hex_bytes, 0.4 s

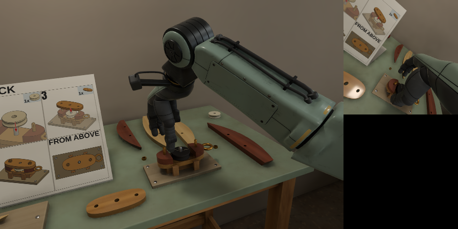R -36 258 516, -1 100 0, -35 0 94, 72, tips 19 11 149, 31 102 150, 8 102 150, -13 48 80. Base. Camera 378, -2 36 93, 100 6 0

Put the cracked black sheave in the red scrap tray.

5FD8B594D8008008005EE800800800800800800800800800800800800800800800
